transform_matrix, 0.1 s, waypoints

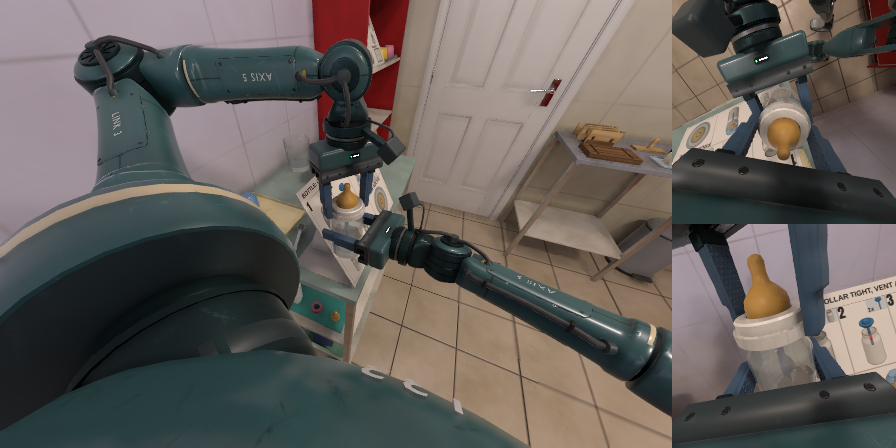R 308 324 228, -31 95 -10, 95 31 1, 63. L 313 307 284, 1 -2 -100, -97 23 -2, 66. Base. Head 50 42. Camera 83 64 538, 48 57 -67, 77 -64 0
right matrix: -0.045 0.950 -0.309 0.308 0.092 0.312 0.946 0.324 0.995 0.014 -0.102 0.228; gripper: 0.063
left matrix: -0.226 -0.974 0.013 0.313 -0.974 0.226 -0.023 0.307 0.020 -0.018 -1.000 0.284; gripper: 0.066
base: 0.000 0.000 0.000
head: 0.872 0.735

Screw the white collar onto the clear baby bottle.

right matrix: -0.049 0.949 -0.312 0.307 0.090 0.315 0.945 0.324 0.995 0.018 -0.101 0.229; gripper: 0.054
left matrix: -0.223 -0.975 0.007 0.313 -0.975 0.223 -0.022 0.307 0.020 -0.012 -1.000 0.284; gripper: 0.060
base: 0.000 0.000 0.001
head: 0.859 0.735
